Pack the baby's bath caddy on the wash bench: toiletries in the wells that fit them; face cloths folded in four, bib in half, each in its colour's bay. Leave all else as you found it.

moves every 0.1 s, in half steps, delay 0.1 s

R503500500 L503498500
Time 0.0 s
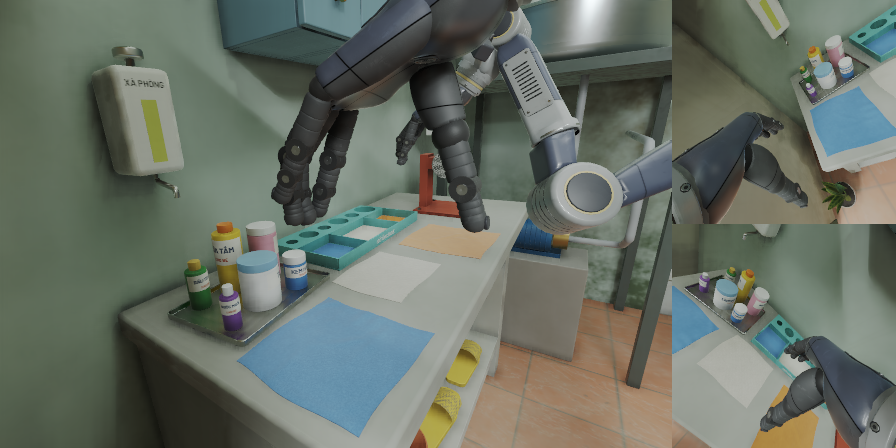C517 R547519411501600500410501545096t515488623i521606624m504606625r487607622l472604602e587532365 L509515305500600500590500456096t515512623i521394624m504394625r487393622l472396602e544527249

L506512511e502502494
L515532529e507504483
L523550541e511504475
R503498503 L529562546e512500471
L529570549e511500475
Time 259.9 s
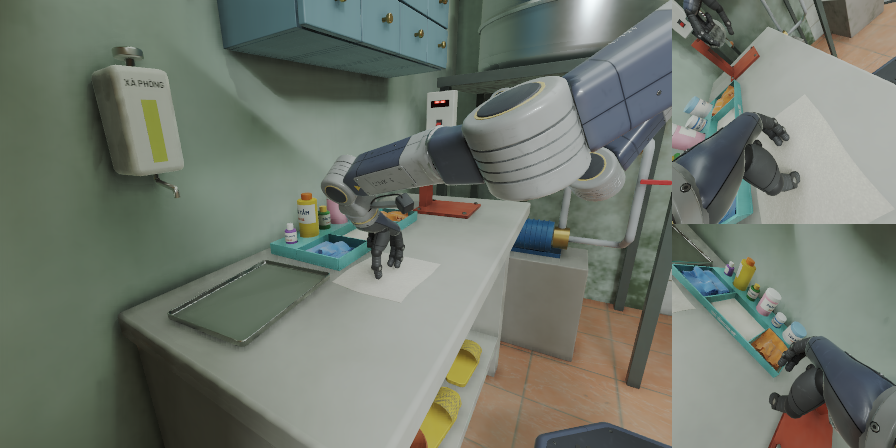C517 R581541486488599505407487536042t515518624i524575625m506575625r490540566l478539560e632532415 L525575409501600500438501421048t515485624i524421626m506422625r490459566l479461559e547507329

L493510486t500496500i500506500m500505500
L492510485499500502500t500497500m500505500
L492510485t500497500i500506500m500505500
L493510486t500497500i500506500m500505500
L493510486i500506499m500505500
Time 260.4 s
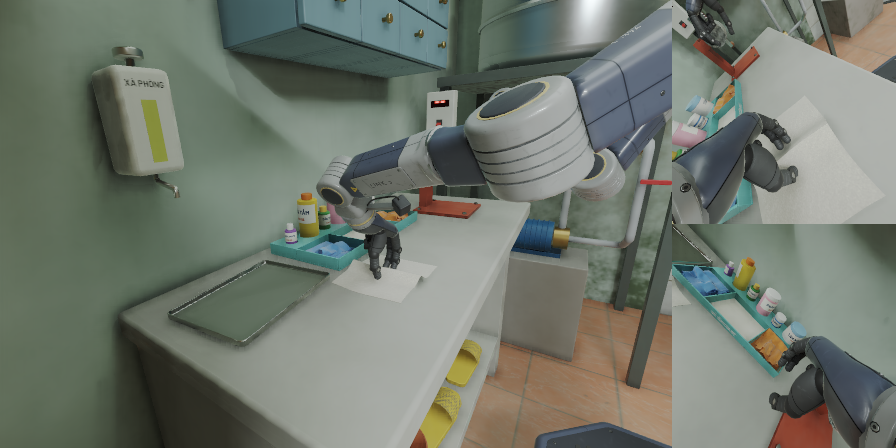C517 R581541486488599505408487536042t515518624i524575625m506575625r490540566l478539560e632532415 L523575407501600501438501421032t515477624i524427626m506431625r490459566l479461559e547507328

L493510486t500498501i500506500m500505500
L495510488t500498501i500505500m500505500e498494499
L496510489t500499501i500504500m500505500
L498510490t500497500i499505500m500505500
Lt500497500i499505500m500505500
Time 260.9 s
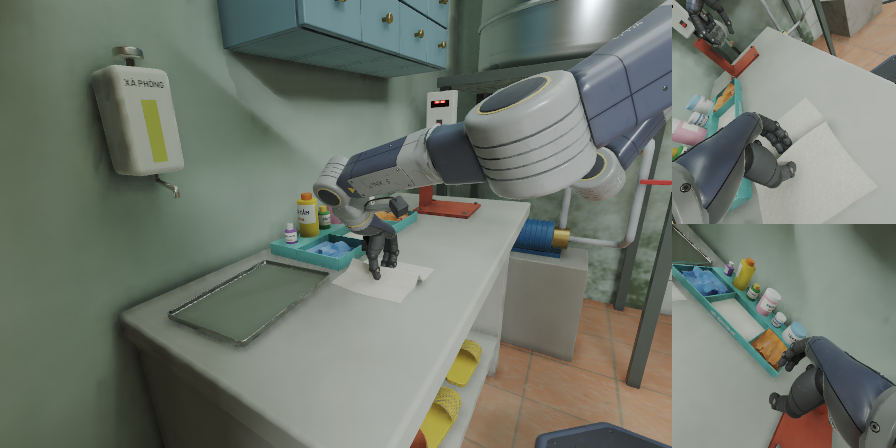C517 R581541486488599505408487536042t515518624i524575625m506575625r490540566l478539560e632531415 L521575405500600501438501421019t515470624i524434625m506438625r490459566l479461559e547506327

Li500505500m500505500
Lt500497500i500505500m500505500
Lt500497500i500505500m500505500
Lt500496500i500505500m500505500
Li500504500m500505500
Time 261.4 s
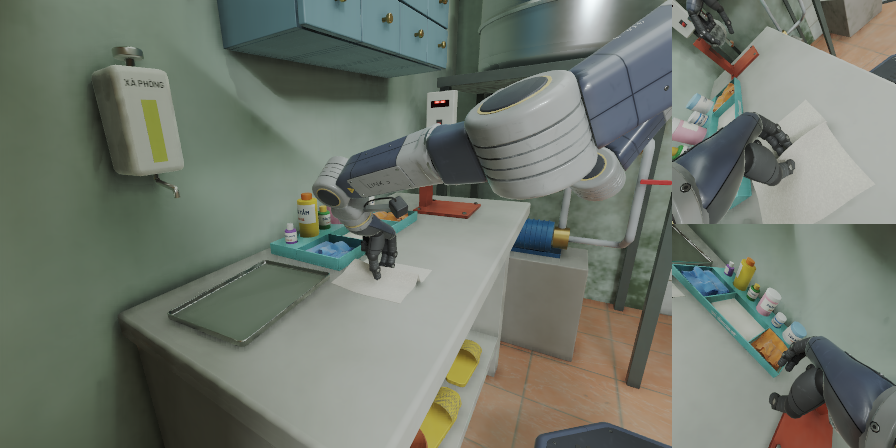C517 R581541486488599505407487536042t515518624i524575625m506575625r490540566l478539560e632531415 L521575405500600501438501421007t515466624i524442625m506447625r490459566l479461559e547506327

Lt500496500i500504500m500505500
Lt500496500i500504500m500504500
Lt500495500i500504500
Lt501500500i500505500m500501500
Li500505499
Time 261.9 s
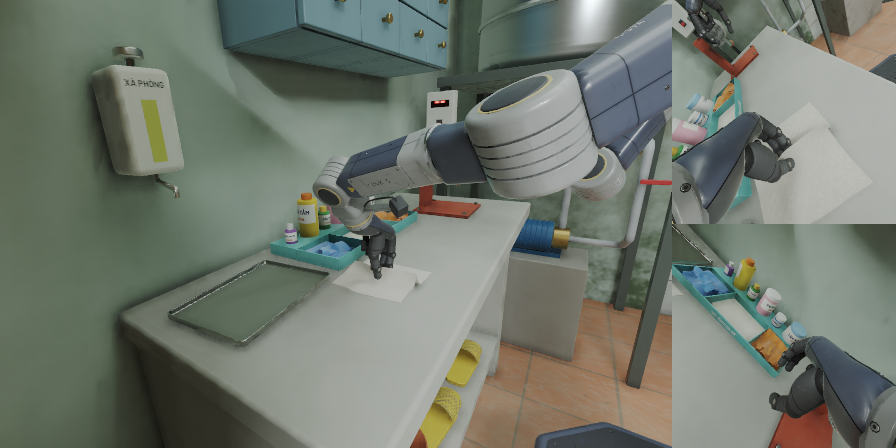C517 R581541486488599505407487536042t515518624i524575625m506575625r490540566l478539560e632531415 L521575405500600500438500421000t515464625i524448626m507451626r490459566l479461559e547506327

Lt500496499i499502499m499502499
Lt501488497i498504498m499505498r500500499l500500499
Lt502481494i497507497m499508496r500500497l501500497
Lt503477492i497510496m499511494
Lr500500497l501499497
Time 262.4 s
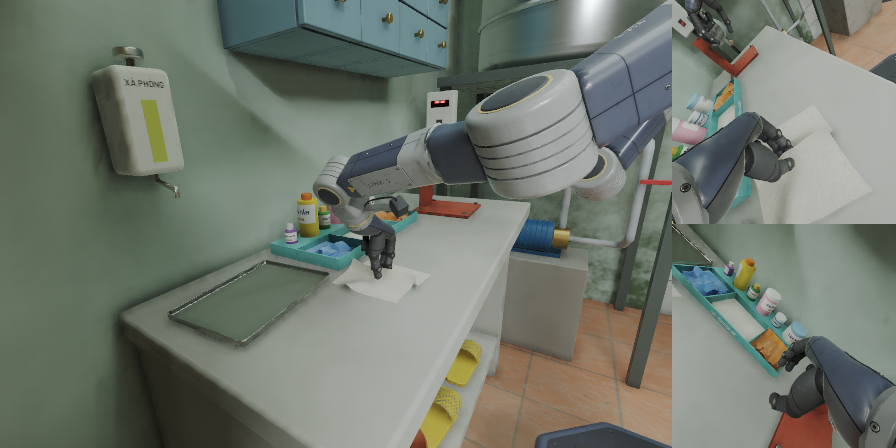C517 R581541486488599505407487536042t515518624i524575625m506575625r490540566l478539560e632531415 L521575405500600500438500421000t515464625i523449625m507451626r490459564l479461558e547506327

Lr500500497l501500497
Lm502509495l500500498
Lr500500497l500500498
Ll500500498
Lr500499497l500499498
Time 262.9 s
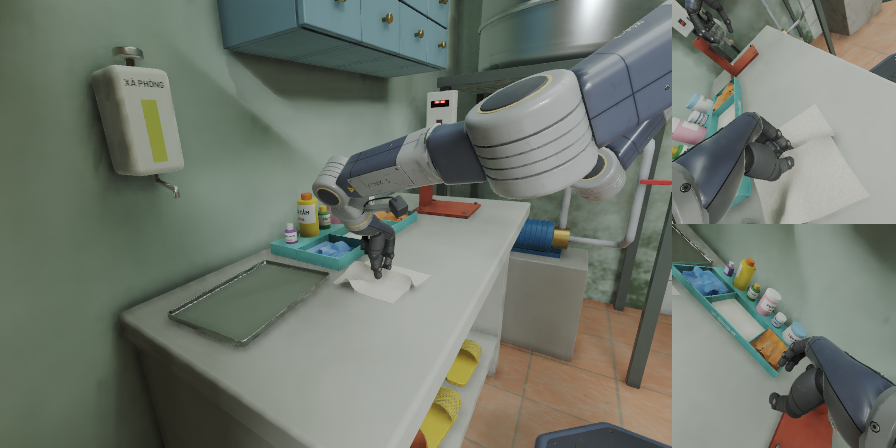C517 R580541486488599505407487536042t515518624i524575625m506575625r490540566l478539560e632531415 L521575405500600500439500421000t515463625i523449625m502453625r490460559l479461553e547505327

Lt502479492l500499498
L503496497r500499498
L501478498t502480492i498509496r500499499l500499499
L503460500r500499499
L507452498r500499499l500499499
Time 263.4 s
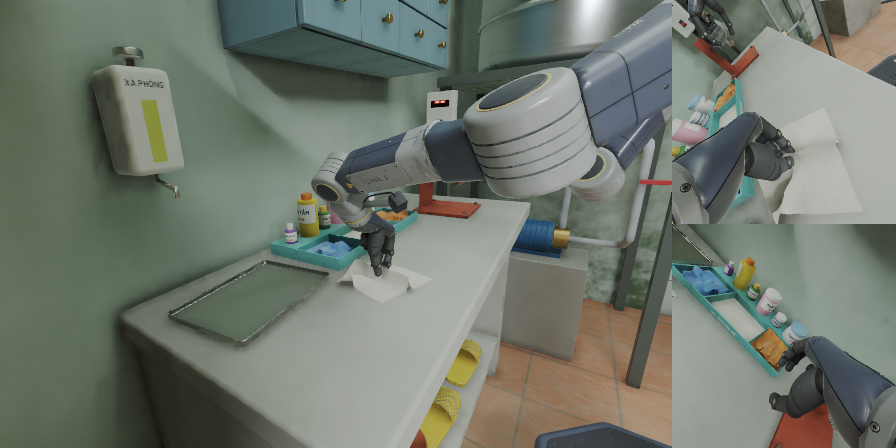C517 R580541486488599505407487536042t515518624i524575625m506575625r490540566l478539560e632532415 L521571405500600500438500421000t515462624i523449625m502453625r490458557l478459551e546504325

L508452499500498500500r499499499
L505452504500496500500
L505440512500488500500e489474488
L510426519500480500500r500499500e488468484
L514434526500472500500e489474488
